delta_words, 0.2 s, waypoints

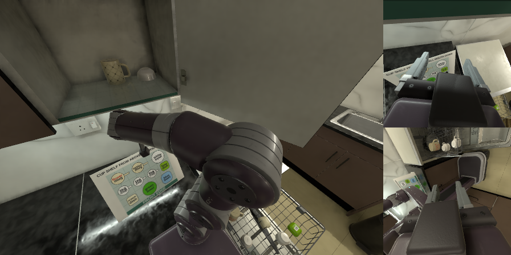R 501 611 -260, -34 71 62, 35 70 -62, 42. L -187 337 411, -11 64 76, 99 -1 15, 88. Base. Head 60 40. Camera 1668, 0 64 77, 100 0 0

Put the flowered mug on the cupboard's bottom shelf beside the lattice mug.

R right 2 down 1 away 1 tipaway 0 L right 2 down 1 away 1 tipaway 0 B499500500 E500500
